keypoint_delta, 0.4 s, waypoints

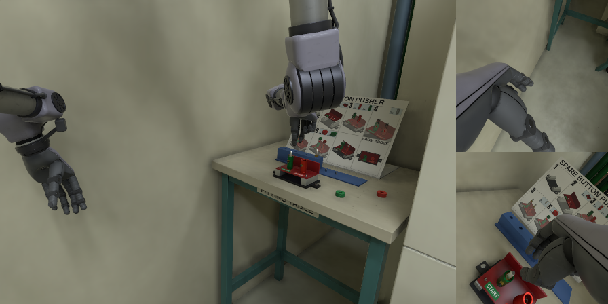R 241 257 955, -1 100 8, 46 -7 88, 23, tips 15 28 124, 22 66 125, 5 66 125, -11 40 66, -27 38 59. L -366 318 588, 35 79 -50, 2 -54 -84, 96, tips 15 12 123, 26 -105 124, 5 -106 125, -16 -106 122, -40 -102 103. Base. Camera 1253, 0 30 95, 100 -1 0

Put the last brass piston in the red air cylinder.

R597518585498498477502504486t500500500i500500500m500500500r500500499l500500500 L500500500
